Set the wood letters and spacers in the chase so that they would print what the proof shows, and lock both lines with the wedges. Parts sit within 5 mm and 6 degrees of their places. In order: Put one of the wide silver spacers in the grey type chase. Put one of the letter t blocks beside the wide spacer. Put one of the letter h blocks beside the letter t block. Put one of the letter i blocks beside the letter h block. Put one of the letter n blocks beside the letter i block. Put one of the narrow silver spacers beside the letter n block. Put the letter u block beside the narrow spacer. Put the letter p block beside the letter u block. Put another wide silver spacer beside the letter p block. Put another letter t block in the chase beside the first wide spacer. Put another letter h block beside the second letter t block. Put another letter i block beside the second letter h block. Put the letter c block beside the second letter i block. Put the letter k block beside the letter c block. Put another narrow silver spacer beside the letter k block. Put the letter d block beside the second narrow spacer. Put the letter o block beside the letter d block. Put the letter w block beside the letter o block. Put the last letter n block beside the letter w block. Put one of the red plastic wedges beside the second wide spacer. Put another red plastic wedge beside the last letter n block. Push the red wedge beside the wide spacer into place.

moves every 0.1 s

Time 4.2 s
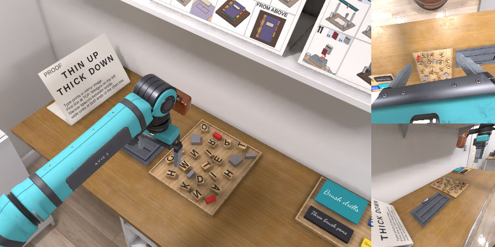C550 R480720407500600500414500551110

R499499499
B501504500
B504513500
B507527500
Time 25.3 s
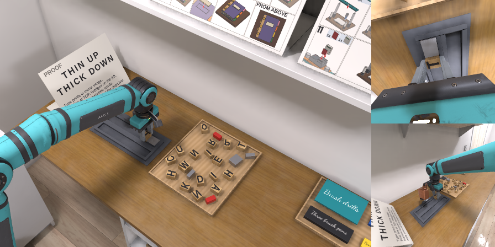C550 R461784477500600500442500418033

R500502499
hold
R500502499
R500502499
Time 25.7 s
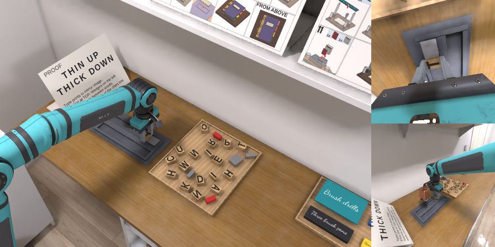C550 R461785477500600500442500418033

R501501499
R500500499
hold
R500499499
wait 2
R500499499
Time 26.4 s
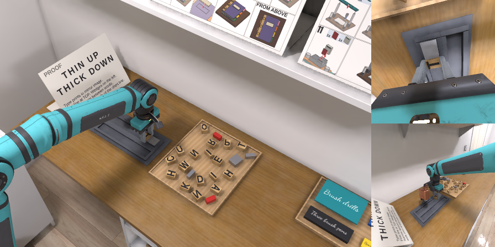C550 R461785477500600500442500418033

R500500500500500499514
R500500500500500499506
hold
hold
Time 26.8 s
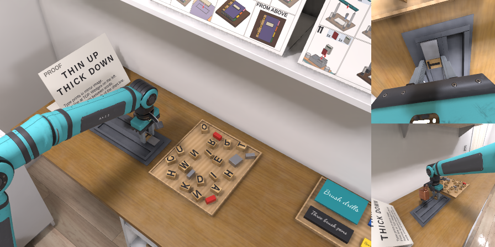C550 R461786477500600500442500418039

hold
hold
R500499499
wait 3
R499492500
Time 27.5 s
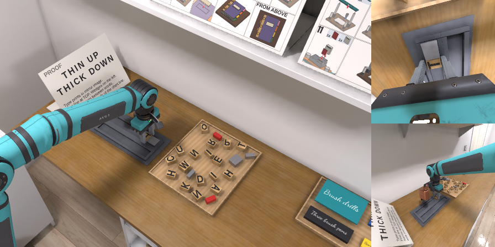C550 R462786477500600500442500418039

R499484499500500500505
R501477495500503500500
R505474490500507500503
R510478481500512500500
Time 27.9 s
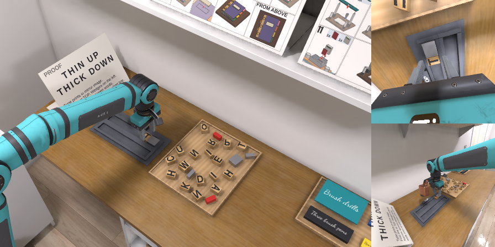C550 R463778474500600500438500422045

R513483474500517500500
R514490472500520500500
R513495473500521500500
R512499476500521500500
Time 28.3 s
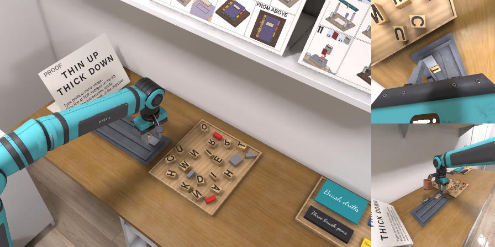C550 R468775464500600500420500440045

R511500478500521500500
R509500480500520500500
R509499481500520499500
R508499481500520499500
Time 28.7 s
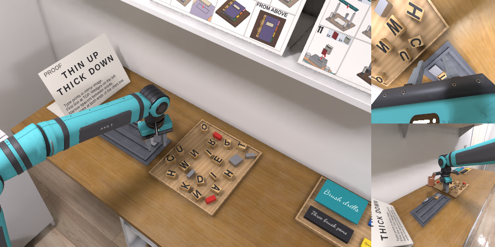C550 R473775457500600500407500464045

R508498481500521499500
R509498481500521500500
R510498481500521500500
R512498479500520500500
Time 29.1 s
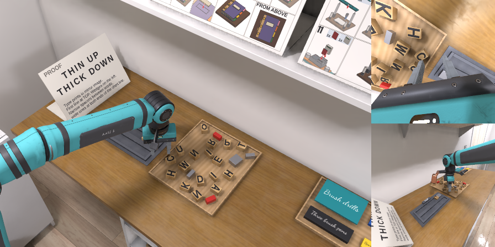C550 R477775450500600500400500492045

R512498476500520500500
R514500472499520500500
R515503470499520499500
R516507471499518499500
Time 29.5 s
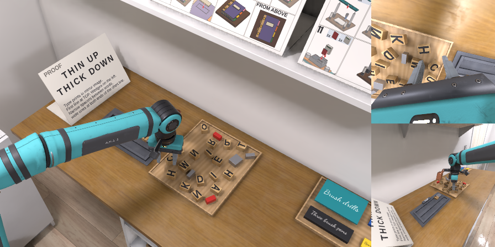C550 R483776440500600500402500518045

R513511475500514499500
R507515485500508500500
R501516494
R499515499
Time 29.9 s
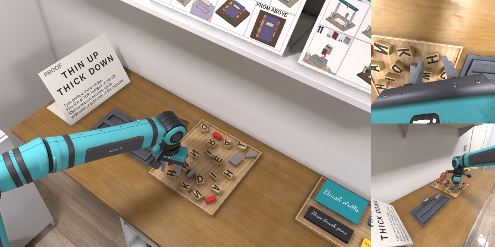C550 R486782435500600500404500528045

R499513499
R499510499
R499508499
hold
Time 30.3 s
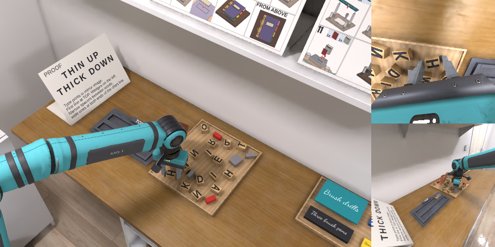C550 R486786434500600500404500528045

hold
hold
R499499500500500500495
hold
R499499500500500500495
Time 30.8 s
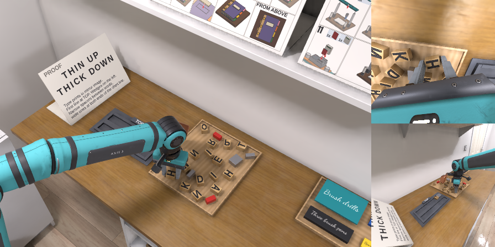C550 R486786434500600500404500528040

hold
R498498499500500499495
hold
hold
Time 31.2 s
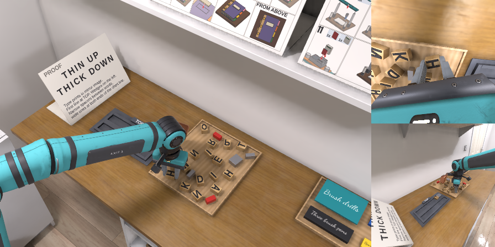C550 R486786434500600500404500528033

hold
R499492500500500500495
R499485501
R497477503500498500500
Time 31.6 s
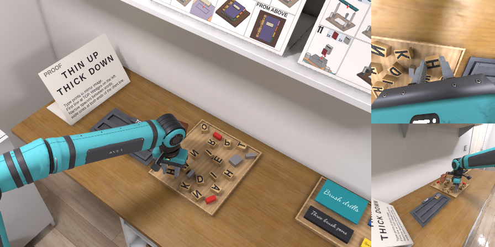C550 R486783435500600500404500528033

R495473508500496500500
R489475516500490500500
R484480524500485500500
R481488528500482500500
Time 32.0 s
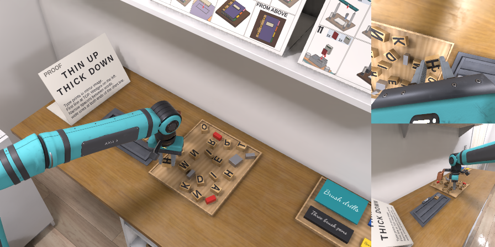C550 R482775441501600500401501513033

R482493528500481501500
R483497525500481501500
R484498523501481500500
R485498520501481500500
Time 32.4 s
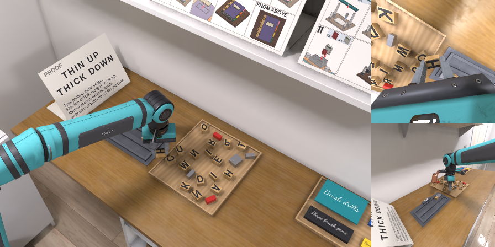C550 R475774451500600500401500488033

R486498519501481500500
R487499518500481500500
R487499518500481500500
R487498518500481500500
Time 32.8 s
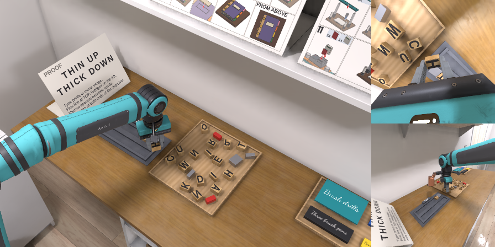C550 R471774458500600500407500463033

R487498518500481500500
R486498519500481500500
R485499520500481500500
R484499523500481501500
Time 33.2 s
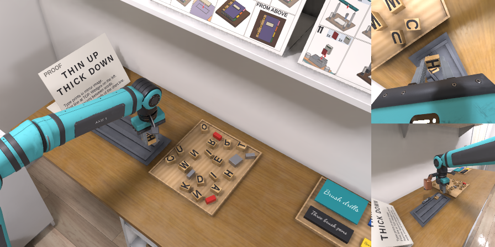C550 R465774465501600500420500441033

R483500525500481501500
R481504530500481500500
R479509533501482500500
R481515530501485500500
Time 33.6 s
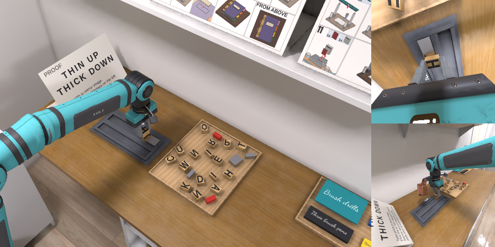C550 R458776477500600500436500423033

R485518522501489500500
R491517511500494500500
R496513504
R499508500
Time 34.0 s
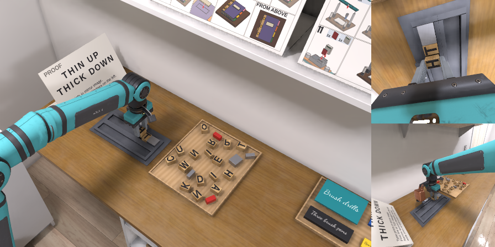C550 R455783481500600500443500418033

R500505499
hold
hold
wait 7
R499499498
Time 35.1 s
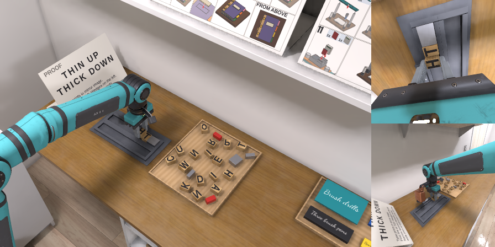C550 R455784481500600500442500418033

hold
R499500498
R499501499
R500503499
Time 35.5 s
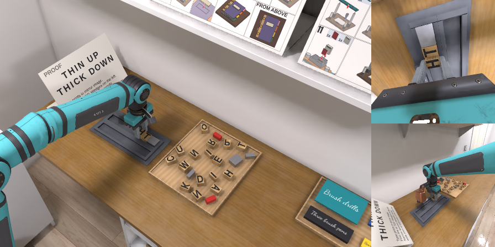C550 R455784480500600500442500418033

R500504499
R500504499
R500503499
R500501499
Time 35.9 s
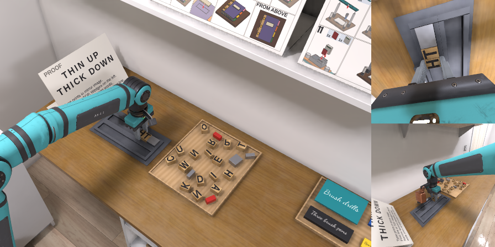C550 R456786480500600500442500418033

R500501499
hold
hold
hold
R499499499500500500514
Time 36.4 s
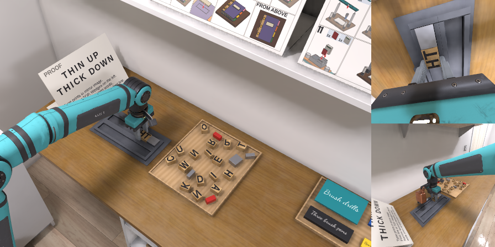C550 R456786480500600500442500418033

R499499499500500500506
hold
hold
hold
hold
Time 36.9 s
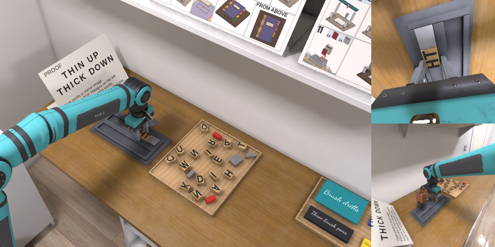C550 R456786480500600500442500418039

R499493499
R499486498
R503477495500503500500
R509474492500506500504
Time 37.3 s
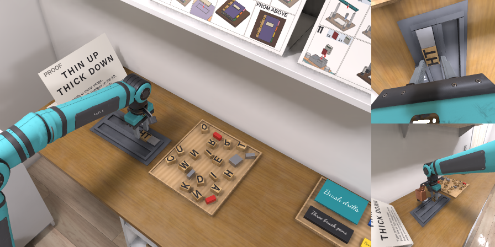C550 R456781479500600500441500419040

R518476486500511500500
R525482481500516500500
R529488477500519500500
R529493478500520500500
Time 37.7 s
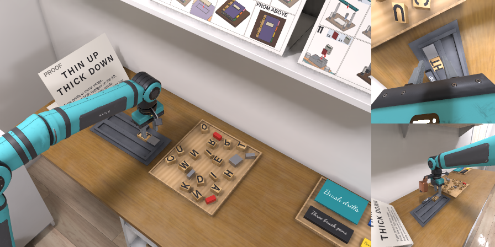C550 R466775472500600500425500434043

R527496479500520500500
R526498481500520499505
R523498482500520499500
R521498483500519499497
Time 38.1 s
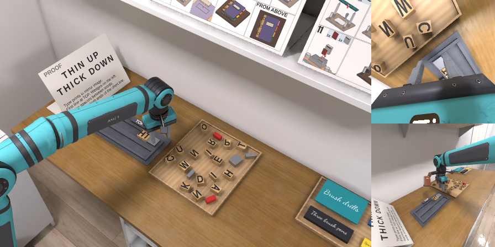C550 R476774466500600500410500456048

R520498484500519500500
R519499484500519500500
R518499485500520500500
R518499486500520499500
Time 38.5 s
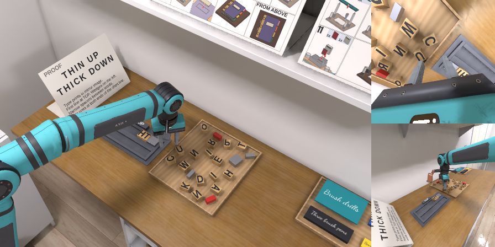C550 R484774460499600501402499481045

R518499487499520499500
R518499487499519499500
R517499487500519500500
R518499487500519500500
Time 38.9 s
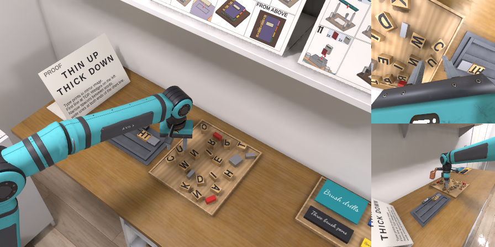C550 R491775455500600500400500507045

R518499486500520500500
R519499486500520499500
R519498485500519499500
R520498484500519499500
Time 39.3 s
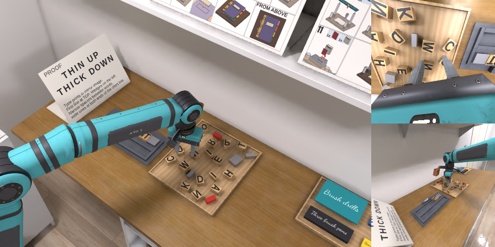C550 R499775450500600500405500532045

R521499483500519500500
R523499481500520500500
R525499480500520500500
R528499479499519499500
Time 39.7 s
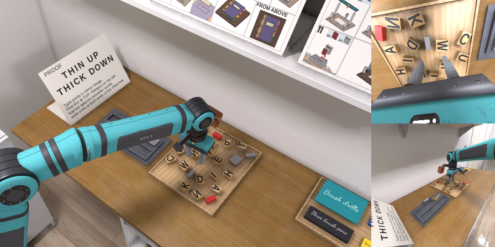C550 R509775443499600501417499556045

R531501477499519499500
R533503476499519499500
R530507477500517500500
R524510481500513500500
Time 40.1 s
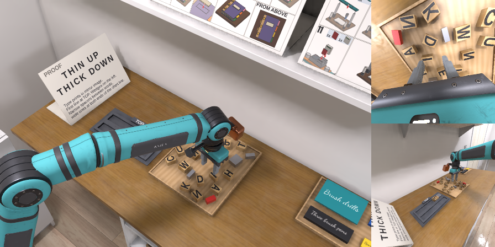C550 R521777435499600500433499574045

R513513489500507499500
R504513495500503499500
R499513499
R499513500
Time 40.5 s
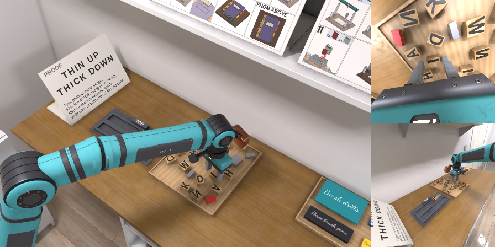C550 R524783433500600500436500577045

R499511500
R499508500
hold
R499500500
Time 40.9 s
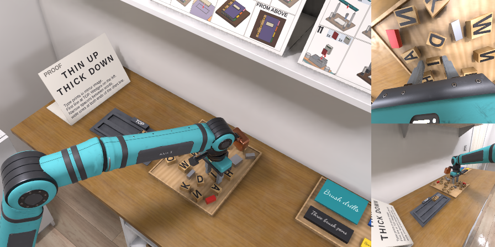C550 R524786433500600500436500577045

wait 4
R498498500
hold
hold
hold
R499499500500500500495
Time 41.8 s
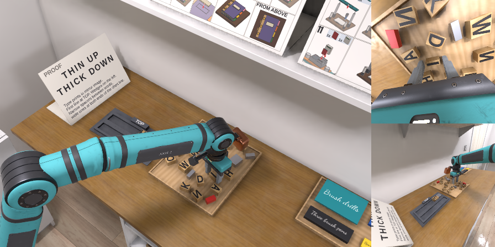C550 R524786433500600500436500577045

hold
hold
R499498499500500500495
hold
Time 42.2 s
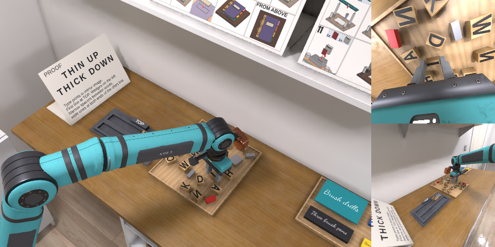C550 R524786433500600500436500577035

R499498499500500500495
hold
R498498500500500500495
hold
hold
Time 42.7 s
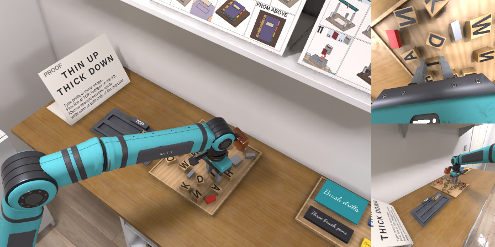C550 R524786433500600500436500577033

hold
R499493500
R499486500
R496477503500498499500
